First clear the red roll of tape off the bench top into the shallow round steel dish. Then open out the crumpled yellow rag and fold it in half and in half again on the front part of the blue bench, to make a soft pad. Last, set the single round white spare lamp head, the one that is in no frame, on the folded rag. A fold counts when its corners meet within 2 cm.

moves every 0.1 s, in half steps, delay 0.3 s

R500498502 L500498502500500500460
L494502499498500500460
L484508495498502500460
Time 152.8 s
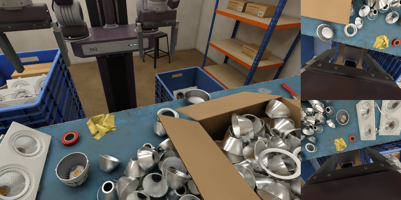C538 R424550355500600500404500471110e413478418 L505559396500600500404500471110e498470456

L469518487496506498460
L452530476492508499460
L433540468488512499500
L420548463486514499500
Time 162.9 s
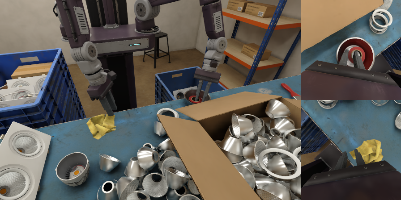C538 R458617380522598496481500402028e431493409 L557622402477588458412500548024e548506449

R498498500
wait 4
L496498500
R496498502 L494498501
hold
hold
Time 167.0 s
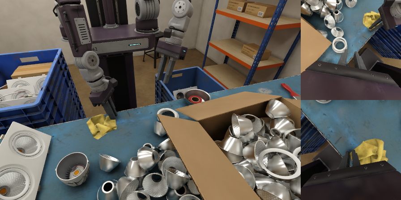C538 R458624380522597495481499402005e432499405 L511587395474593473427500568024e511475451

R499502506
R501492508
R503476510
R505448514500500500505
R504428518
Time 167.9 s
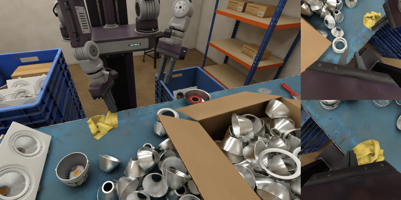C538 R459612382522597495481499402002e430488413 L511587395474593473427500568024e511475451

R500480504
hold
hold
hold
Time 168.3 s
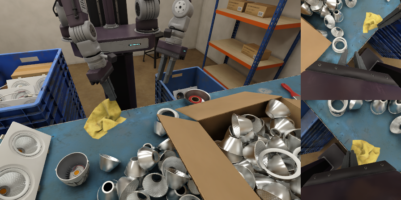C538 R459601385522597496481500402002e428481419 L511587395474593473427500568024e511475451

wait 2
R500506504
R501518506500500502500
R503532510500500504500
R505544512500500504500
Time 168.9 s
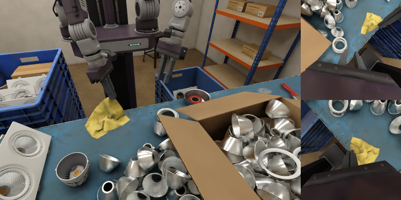C538 R460601385522597496481500402002e428482419 L511587395474593473427500568024e511475451

R505556512500500504500
R503562510501500506500
R501556506
R500544504500500504500
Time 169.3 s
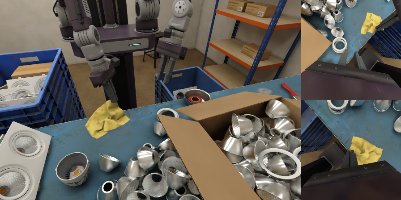C538 R461609386519598496481500402002e433487415 L511587395474593473427500568024e511475451

R498530502
R500518502
R500508500
R498502502498500500522
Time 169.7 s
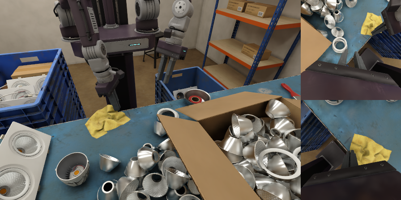C538 R461620387516599497481500402002e437495411 L511587395474593473427500568024e511475451

hold
R498498502500500500500
hold
hold
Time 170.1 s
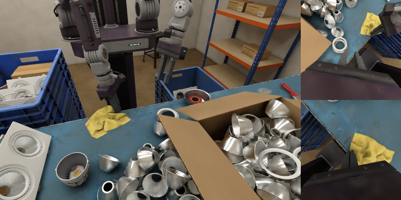C538 R461622388515599497481500402002e437496410 L511587395474593473427500568024e511475451

hold
hold
R498488502 L492504499
R498478500 L486510495502500498500
R497466494500496500500 L475518488504500498500
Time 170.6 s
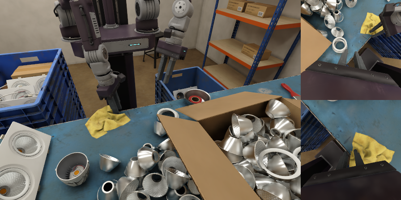C538 R461622387515599497481500402024e437496410 L511587395474593473427500568024e511475451

R495458490500492500500 L466524481506498497500
R492456483502486500500 L456530476506498495500
R490458475502478500500 L447530471508498495500
R487468469502470498500 L445528467508498495500
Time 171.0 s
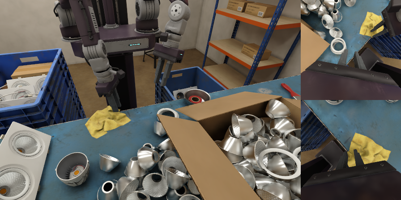C538 R461616386516599497484500401024e435491413 L506591392476594475427499568024e509478447

R487478465502464498500 L445524467506498495500
R487486463502462498500 L445522469506498495500
R486488461502462498500 L447522471506498497500
R486492461502460498500 L451524472504500498500
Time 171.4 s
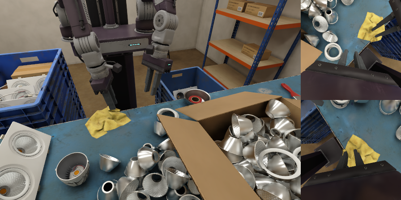C538 R458609380517599502504501400024e430490411 L495598385480596481426498567024e502483439

R488496459502460498500 L454524474504500498500
R488504461502462498500 L458526478
R486512461502462498500 L464526481
R486518461500460498500 L469528487500500500500
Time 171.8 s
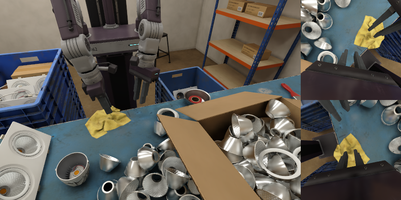C538 R456607371517598509533503406024e428494406 L484603379482597485425497566024e495490433

R486522459500460498500 L473530490
R486524459500462498500 L475530492
R486524461502464498500 L477528490
R489520467500468498500 L479524492
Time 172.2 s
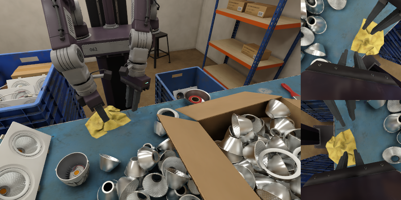C538 R453611362515598515559503419024e426505400 L477610376483598486425496566024e491496428

R492516473500474498500 L482520496
R494510482500482500500 L488512497
R497506490500490500500 L494508499
R500502496
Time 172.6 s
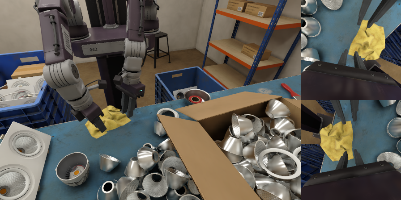C538 R450615354512597520577504436024e426518395 L473615373483597486425496566024e488501426

R500500500498498500500
hold
hold
hold
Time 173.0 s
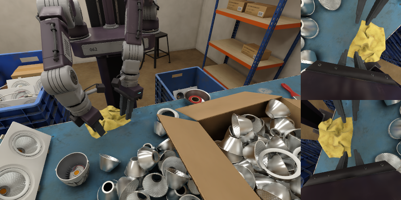C538 R450617353511597520580504440024e426522394 L472616373483597486425496566024e488502425

hold
hold
R502498502 L502500504
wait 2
R500498504
hold
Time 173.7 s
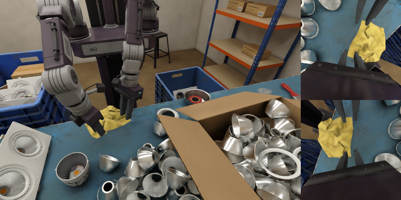C538 R450616353511597520580503440024e426522394 L472617373483597485425497566024e488502425

R500504504500504500500 L502502502
R498512504500508500500 L504512500500502500500
R497522506500512500500 L506524499500504500500
R497532506500514500500 L506532499500504500500
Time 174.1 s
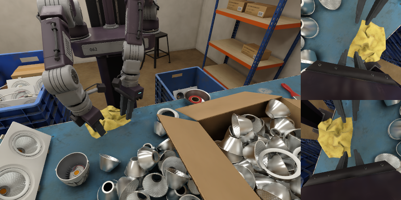C538 R450617353511597520580503440024e426522394 L472617373483597485425496566024e488502425

R499530506500512500500 L506530499500504500500
R498522504 L502520500
R500510504 L500510502
hold
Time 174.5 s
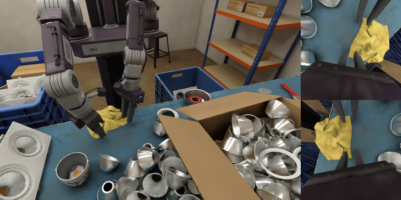C538 R450622354513597519574504433024e425524394 L473622373482597486427496568024e489507423

hold
R500502502500500500495 L500500502500500500495
hold
hold
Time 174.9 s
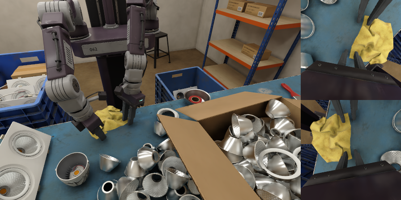C538 R449624354513597519573503432024e425525393 L473624373482597486427496569024e489508422

R500502504500500500495 L502500500498500500495
hold
R500502502500500500496 L500500500500500500495
L500500502
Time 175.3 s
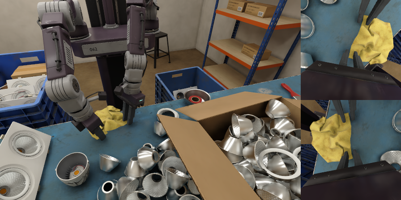C538 R449624354513597519573503432014e425525393 L473624373482597486427496569014e489508422

R500502502500500500497 L500502502500500500497
hold
R502502502500500500497 L502502500500500500497
hold
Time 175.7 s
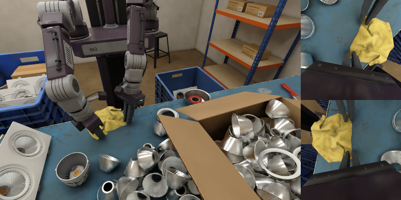C538 R449624354513597519573504432004e425525393 L473624373482597486427496569003e489508422

hold
L500502502500500500505
hold
R500502502500500500505
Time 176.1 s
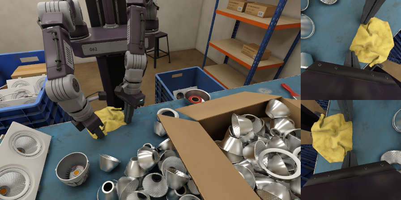C538 R449624354513597519573504431001e425525393 L473624373482597486427496569002e489508422

hold
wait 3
R500492502500502500500 L502492500500502500500
R496480502498506500500 L506478499500506500500
R492458503498514498500 L508458499498514498500
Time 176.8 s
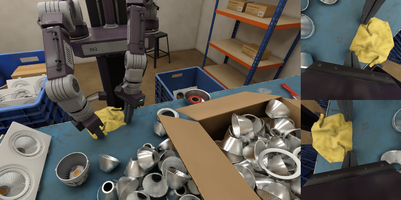C538 R449624354513597519573504431001e425525393 L473624373482597486427496569002e489508422

R490438503498520498500 L510438499498520498500
R490418497498526500500 L515422493500526498500
R489408491498530500500 L520410482500530498500
R490406483500532500500 L523406470498532498500
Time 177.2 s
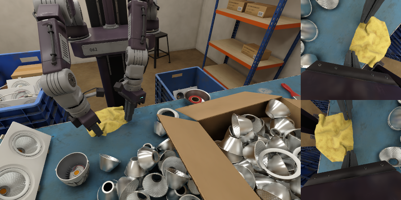C538 R448617353515598516566502425001e423515395 L475616372482597487434497575002e490503424

R494410476500530500500 L523408460498532498500
R498414472500528500500 L522414452498530498500
R499424470498526500500 L521424448498528498500
R500444472498522500500 L520446454496522498500
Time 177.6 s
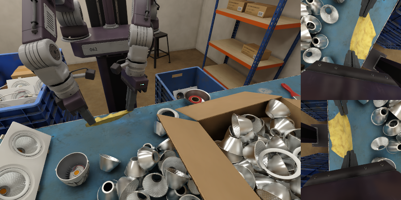C538 R446597350518598511547501412001e420503399 L479597366480598490452499588002e493497427

R498468480500518500500 L515470465496518498500
R496500496500512500500 L509500485496512498500
R493526513500506500500 L501526508496506498500
R489546533 L493546533
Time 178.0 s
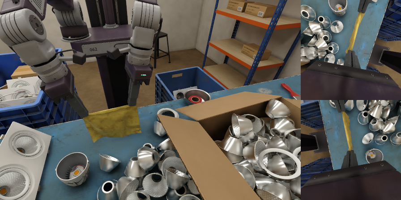C538 R446585344520598507532500405001e419501399 L483585356480598492468502595002e496503424

R483558552 L487558551
R479564562 L483564562
R480566564 L482566566502500500500
R480568566 L482568568504500500500
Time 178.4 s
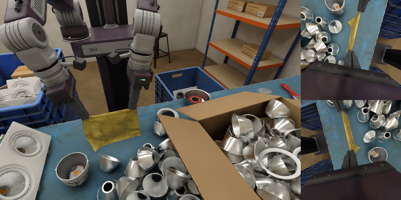C538 R444594349521598507529500404001e418498401 L481594361480597490471503596002e495500425

R480566566 L482568568
R480564564 L484566566504500500500
R479562562 L484564564
R483554556 L485556556
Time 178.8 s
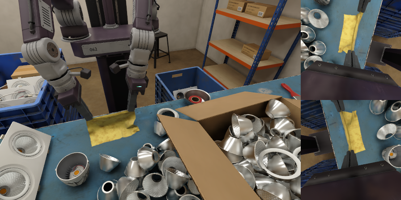C538 R440608362521598506529500404001e417496402 L477608374480598492471502596002e493498427

R486542545 L488544547502500500500
R491530531 L493532535
R494518521 L496520524
R497508510 L499510512
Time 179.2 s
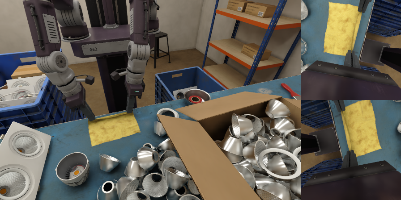C538 R437620374521598506529500404001e417498401 L474620385480598493471501596002e490501425

R498500504498500502500
R498498502 L502500504
hold
hold
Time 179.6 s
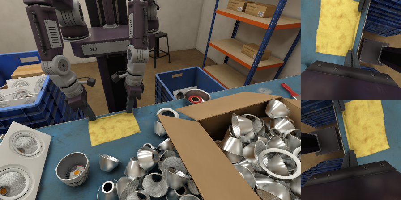C538 R436623376520598506529500404001e417499400 L473623387479598494471500596002e490502425

R502488498 L502490502
R503474492 L504478496
R506458481502498502500 L509462485502498502500
R511448469 L512452475
R518446452504498502500 L516450456502498504500
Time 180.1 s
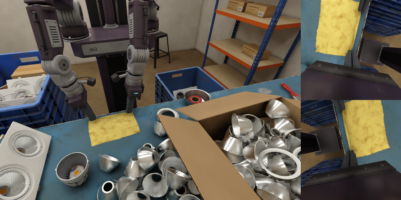C538 R436622376520598506529500404001e417498401 L473621387479598494471500596002e490500426

R523452438504498502500 L521456442503498506500
R525470425504496502500 L524476432503498506500
R527492421 L526496427500498504500
R526518427502498502500 L524518432500498504500
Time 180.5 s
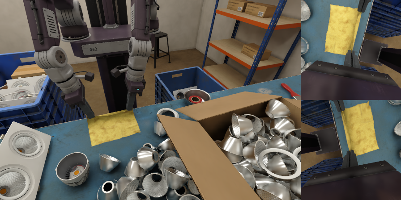C538 R439611368519598508531502405001e417497402 L476612380477597495470498595002e493499426

R522536436502498502500 L521532440500496504500
R516544452 L514542457
R511544469 L509542471498498502500
R505534484498500500500 L505534486
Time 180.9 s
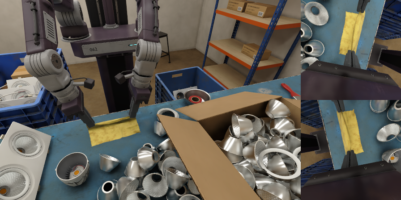C538 R444612352518598512533506406001e420512395 L481612365474596497469494595002e497514420

R501520494 L502522496
R500508500 L500510500
hold
hold
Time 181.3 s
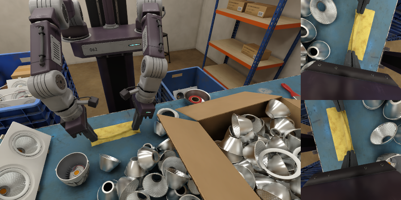C538 R446620346518598513533506406001e421524392 L483620359472596497468494594002e498525418

hold
R500498502500500502513 L500498504500500500512
hold
hold
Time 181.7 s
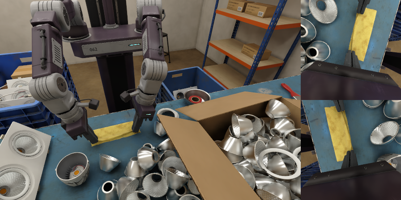C538 R446621346518598512533506406001e421524392 L483621358472596496468495594002e498525418

hold
R500498500 L500498500
R505500491496500498500 L503500492496500500500
R508504481494500497500 L508504481494500499500
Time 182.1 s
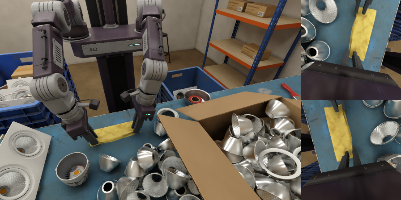C538 R446621346517598513533506406014e421525392 L483621359472596496468494594014e498525418

R510506475492500497500 L512504475492500497500
R510504475490500497500 L512502475490500497500
R503484484 L511484487
R495462494498500498510 L512464501
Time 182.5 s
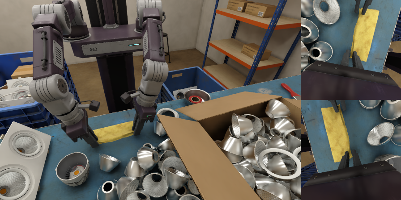C538 R447622342518598509533502406014e421528392 L484622355473596493468498595014e499529417

R494462505498504500500 L507460511
R497474510498510500500 L500466520
R499478516500518500500 L495460533
R502472520500526498500 L494448545
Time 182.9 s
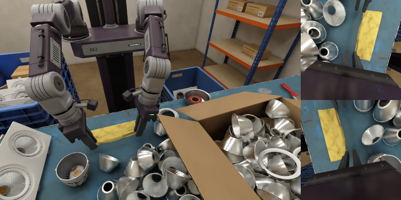C538 R447617339520598506532499405023e421524392 L486617353474596490468501595014e500523418

R506470524498532498500 L499442552
R512472527498538500500 L505442554500502502500
R522480524498540500500 L515450551501502506500
R530488517498540500500 L524458546501502508500
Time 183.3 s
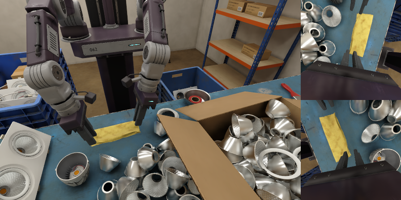C538 R448612343521598501515498401024e421512395 L485607361474596489467502595014e499507423

R535494513500538500500 L530464542499502508500
R537496513500538498500 L530468540499502508500
R535496515498540498500 L530468540501502508500
R535496515498540498500 L532468541501504508500
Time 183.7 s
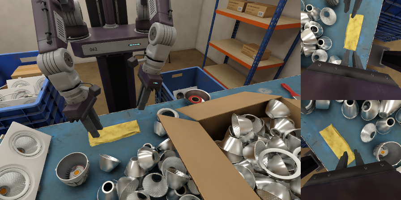C538 R453610346520598494486497401024e424504399 L490598371470595488468502595014e503495429

R535496515498538500500 L532468541499504508500
R535498515498538500500 L532470539499502508540
R536500517498540498500 L531470537499502508540
R538502519498540498500 L533470533499502508540
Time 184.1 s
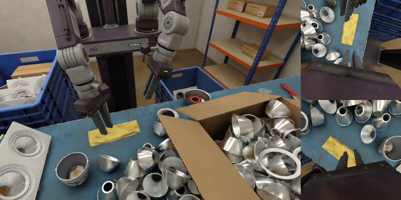C538 R461609349518597487458496409024e430501403 L496591379464592488470501595014e508488435

R538506521498540498500 L533470529499500508540
R538510523498540498500 L535472527499500508540
R539512527498540498500 L536472525499500508540
R539512527498540498500 L536474525499500508510
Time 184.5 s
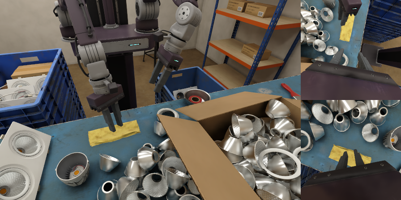C538 R469610352514597481434495425024e436501407 L504585385458590487471501596059e514484441

R539512527498540498500 L534472525499500508500
R538512525500540498500 L534472525499502508500
R536512523500536498500 L532476523499502508500
R530510521498532500500 L528478520499500506500
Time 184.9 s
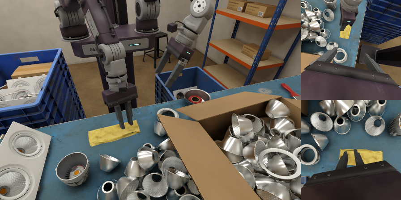C538 R478613357508597476415494448024e444503410 L512580390453587485470500596100e519482446

R522508518498524500500 L519484514498500504500
R513504513498516498500 L511488509
R505500506500508498500 L505494506500500502500
R500498502
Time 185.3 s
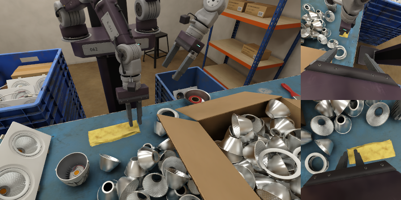C538 R485616362502596474405494469024e450506414 L518575394448584484471500596100e523482449

hold
hold
hold
hold
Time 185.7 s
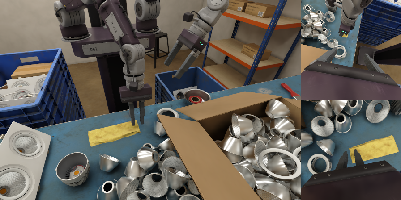C538 R486616362502596474404495472024e451507414 L519575395448584484471500596100e524482449

R496498500 L496498500
L494498501
L494498501
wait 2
R498508500
R498520498
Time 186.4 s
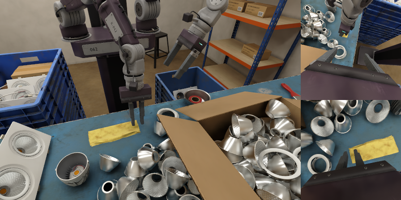C538 R485616362502596474404495472024e451507414 L519575395448584484471500596100e523482449

R498532498
R500536498
R498528500
R498514500
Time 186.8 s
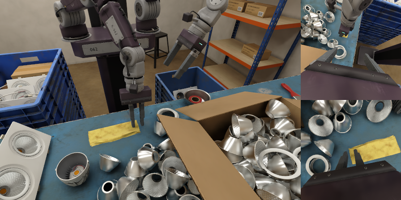C538 R486620362502596474404495472024e452510413 L519575395448584484471500596100e523482449

R498506502
hold
hold
hold
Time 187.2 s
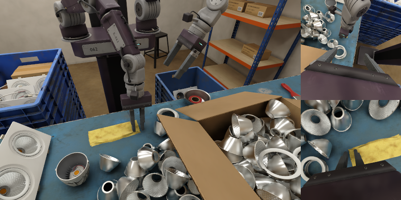C538 R486624361502596474404495472024e453513412 L519575395448584484471500596100e523482449

R498502500500498500495
hold
R498502500500500500500
R498502502500502500495
hold
